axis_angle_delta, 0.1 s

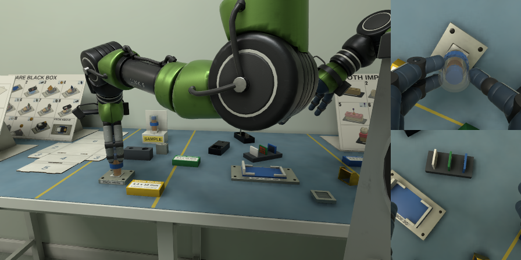R 405 4 165, 50 30 -81, 63 -77 10, 126, tips 0 -75 146, 12 74 147, -12 74 147. L 303 491 71, -1 0 -100, 91 43 -1, 25, tips 0 22 145, 12 -20 146, -12 -21 146. Camera -231 228 279, 96 10 -25, 10 -100 0

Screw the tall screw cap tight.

right position: 0.0 0.0 0.0; rotation: -0.99 -0.15 0.07 0.1
left position: 0.1 -0.1 -0.2; rotation: -0.01 -0.01 -1.00 33.5; gripper: 1.1; thumb: 0.0 -0.9 -0.3; index: 0.0 0.8 -0.2; middle: 0.0 0.7 -0.2
